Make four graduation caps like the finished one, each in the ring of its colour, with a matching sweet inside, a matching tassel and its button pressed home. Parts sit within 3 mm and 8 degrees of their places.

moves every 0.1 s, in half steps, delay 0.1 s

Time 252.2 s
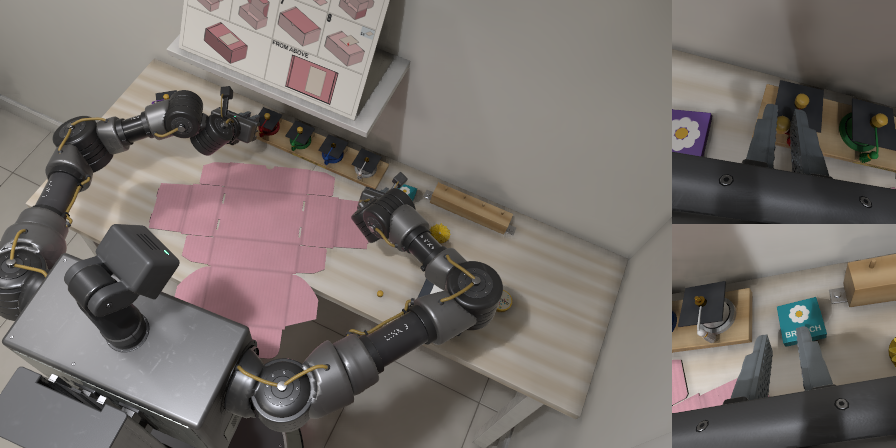C561 R543822450528564571593500463024e568763357 L455818504534560572590500457014e367783455

R584480457500494500500 L588496458500524500500
R583478459500494500500 L586496466500524498500
R583478461500494500500e523490415 L590498468500524498500
R581474461500494500500 L591498471500522500500
R579472460500494500500 L592498475500520500500
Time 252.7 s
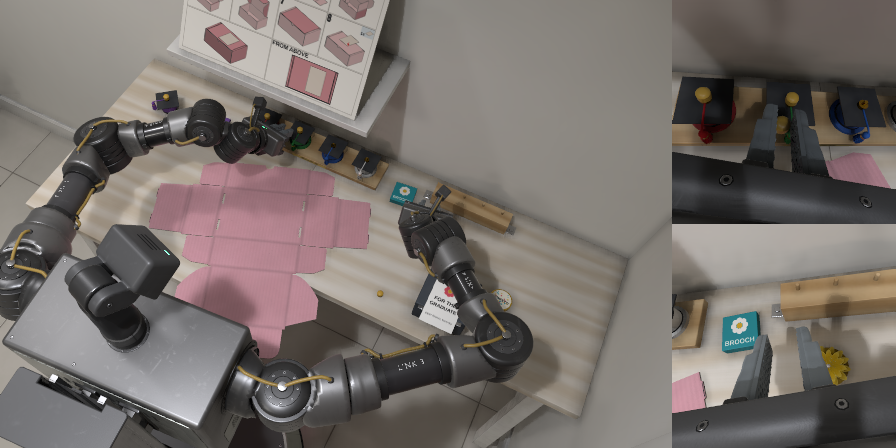C561 R564817439524564573595500468024e576762334 L477817494549560563579500438014e379782454

R579470458500492500500 L593500481500518500500
R577470462500492500500 L590504489500516498500
R565472468500494500500 L576510498500512498500
R550480473500496500500 L558516507500508500500
R534486482500496500500 L537514511500504500500
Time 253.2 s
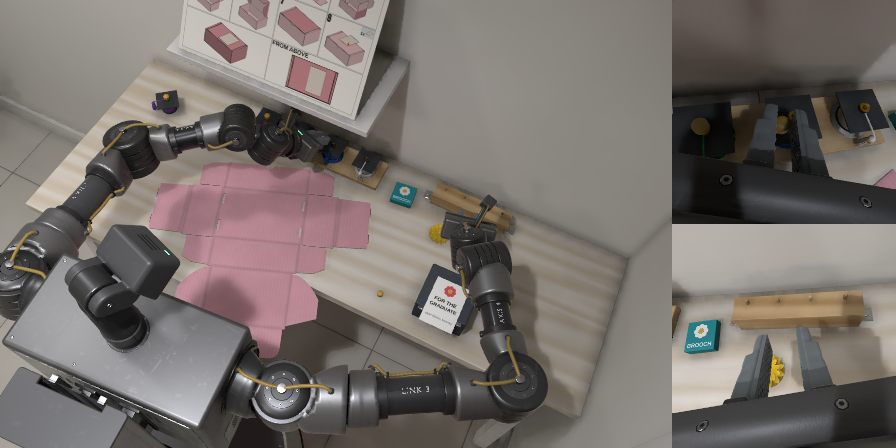C561 R584810429519564574597500474024e578761315 L502819490558560554568500427014e398780449

R521490488 L520508510
R509494494 L507504505
hold
hold
hold
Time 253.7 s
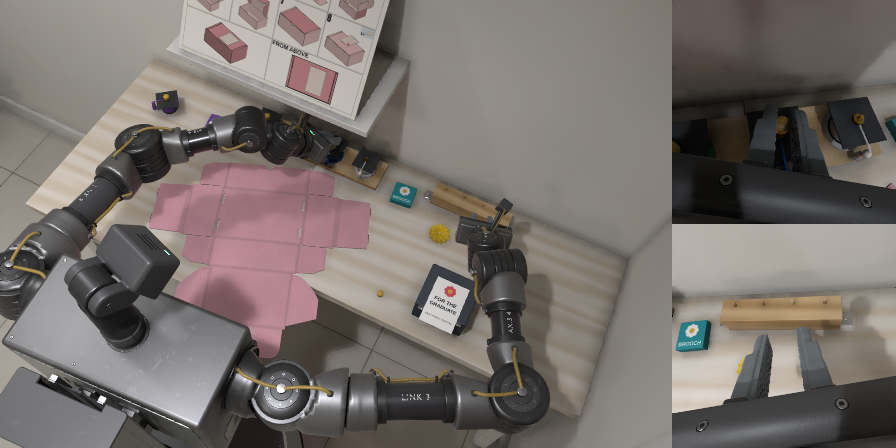C561 R588808427519564574597500476024e578761313 L506820491559560554567500426014e401780448

L500500500
hold
L500502498
L498506498
L498506498
L498506500
hold
